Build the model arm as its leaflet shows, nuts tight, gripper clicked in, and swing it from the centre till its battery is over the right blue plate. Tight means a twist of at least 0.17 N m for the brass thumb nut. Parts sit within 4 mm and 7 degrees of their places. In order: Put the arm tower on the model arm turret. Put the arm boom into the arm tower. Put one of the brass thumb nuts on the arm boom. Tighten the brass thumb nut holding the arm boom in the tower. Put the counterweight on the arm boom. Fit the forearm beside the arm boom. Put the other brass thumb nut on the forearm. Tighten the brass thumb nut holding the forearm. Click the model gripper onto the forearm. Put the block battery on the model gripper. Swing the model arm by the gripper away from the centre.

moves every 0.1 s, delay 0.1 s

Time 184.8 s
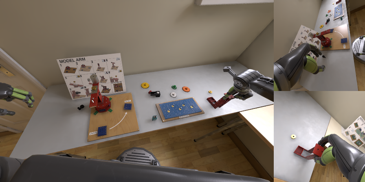C550 R645615336499600500598501521035t515520624i524570625m506570625r490540564l479539558e629550256 L386574295500600501428500431040t515481625i523426625m506425626r490460566l479461560e372544208 E505550

Ri499487497m500488496r500500497l501500497
R500499500
Rr500500497l500500498
Rr500500497l500500498
hold
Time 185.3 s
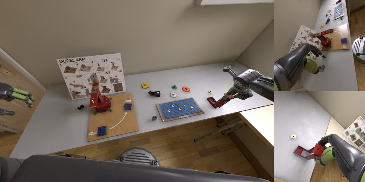C550 R645615336499600500598501521034t515521624i524570625m507570625r490540560l479539554e629550256 L386574295500600501428500431040t515481625i523426625m506425626r490460566l479461560e372544208 E505550

hold
Rr499501498l500501499
R500498499
hold
Rr500502499l500501499
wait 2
R499483499
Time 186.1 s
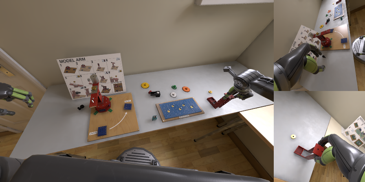C550 R645615336499600500598501521034t515521624i524570625m507570625r490542556l478541551e629550256 L386574295500600501428500431040t515481625i523426625m506425626r490460566l479461560e372544208 E505550

R495466499500499500500
R483455497500493500500
R470451494500487500500
R455459491500480500500e503490484
R444472490500475500500e503493485
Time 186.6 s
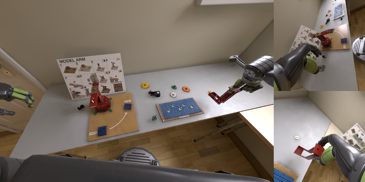C550 R636595334499600500594500534034t515521624i524570625m507570625r490542556l478541551e630547251 L386574295500600501428500431040t515481625i523426625m506425626r490460566l479461560e372544208 E505550

R438481490500472500500e502496489
R437486489500472500500e501497494
R437487489500471500500
R437487490500471501500
R436487490499471501500
